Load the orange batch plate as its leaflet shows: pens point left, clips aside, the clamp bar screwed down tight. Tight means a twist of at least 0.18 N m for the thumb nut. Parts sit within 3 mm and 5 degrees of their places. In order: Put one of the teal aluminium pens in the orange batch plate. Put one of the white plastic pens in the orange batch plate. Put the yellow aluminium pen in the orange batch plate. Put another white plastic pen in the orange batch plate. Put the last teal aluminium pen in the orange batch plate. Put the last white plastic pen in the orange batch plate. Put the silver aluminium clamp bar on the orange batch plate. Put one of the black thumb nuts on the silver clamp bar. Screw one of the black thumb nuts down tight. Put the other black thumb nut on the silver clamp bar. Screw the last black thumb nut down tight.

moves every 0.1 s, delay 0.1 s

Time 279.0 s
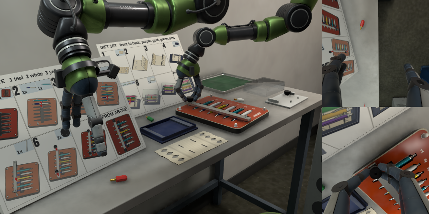C521 R528603543508600503595491529018t500480645i512514646m488517647e625529555 L462570390500600500557500418126t500575645i512426647m488426647e526510450

hold
hold
Rt500506498i500496499m500493497
R500497499500496501500t500502499i500499499m500498499
R501496499500479501500t500499500i500501500m500501500
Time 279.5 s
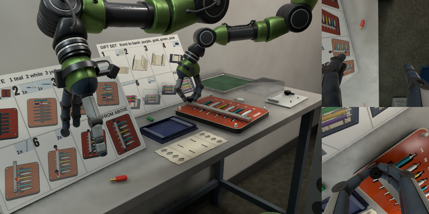C521 R528603543508600503595491529019t500480645i512515646m488517647e626529555 L462570390500600500557500418126t500575645i512426647m488426647e526510450

R502496499500459500500t500498500i500502500m500502500
R502496498500442500500t500497500i500503500m500503500
R502498498499433500500t500496500i500504500m500505500
R501499498499429501500t500492500i500510500m500508500
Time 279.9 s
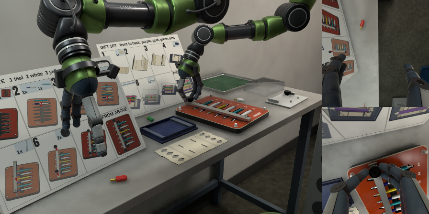C521 R529602543507599507576490565024t500477645i512517647m488519647e624528556 L462570389500600500557500418126t500575645i512426647m488426647e526510450

R500499498498427501500
R501499499498427501500t500498500
R501499499498427500500
R502498499499427500500
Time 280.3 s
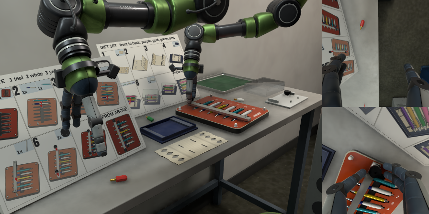C521 R529602543500600509509491599038t500471645i512526647m488526647e616524558 L462570390500600500557500418126t500575645i512426647m488426647e526510450

R502498500500427499500
R503498500500427499500
R503498500500427499500
R503498501500427499500
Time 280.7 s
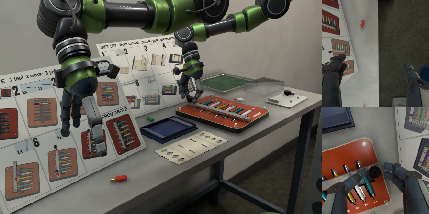C521 R528602543493600507436490576038t500472645i512526647m488527647e604517557 L462570390500600500557500418126t500575645i512426647m488426647e526510450

R503498501500427499500
R503498501500427499500
R504498501500427499500
R504498500501427499500
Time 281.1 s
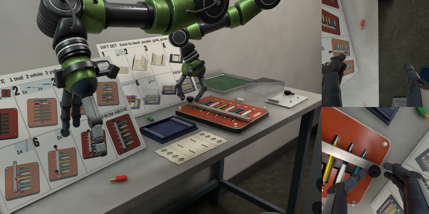C521 R528602543490600500401490509038t500472645i512526647m488527647e595508553 L462570390500600500557500418126t500575645i512426647m488426647e526510450

R503498501501428499500
R503498500501428500500
R502498501501427500500
R502498501501427500500
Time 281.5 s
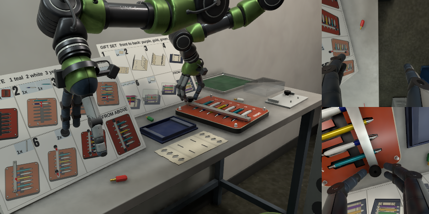C521 R529602543493600493423491437038t500472645i512526647m488527647e596509549 L462570390500600500557500418126t500575645i512426647m488426647e526510450

R501498501502427500500
R501498501502427500500
R500499501501427500500
R500499500501427500500
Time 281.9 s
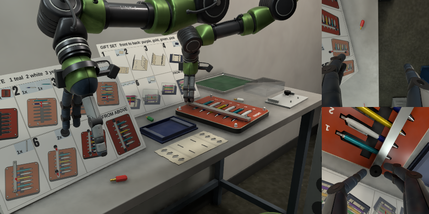C521 R529602543500600491490491401038t500472645i512526647m488527647e606517548 L462570390500600500557500418126t500575645i512426647m488426647e526510450

R501499500501427501500
R501499500501427501500
R501499500500428501500
R501499500500428501500
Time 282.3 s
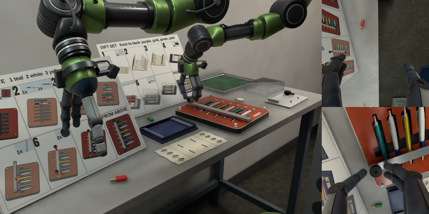C521 R528602543507600494563491423038t500472645i512526647m488527647e617524550 L462570390500600500557500418126t500575645i512426647m488426647e526510450

R501499500500430502500
R500499501500447502500
R500499501500468502500
hold
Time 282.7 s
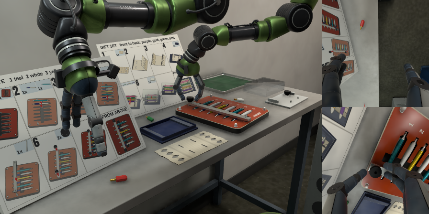C521 R528602543509600499598491481038t500472645i512526647m488527647e625528553 L462570390500600500557500418126t500575645i512426647m488426647e526510450

R501500500
hold
hold
R502500500t500503500i500497500m500495499
R502502500500503500500t500505500i500495500m500494499
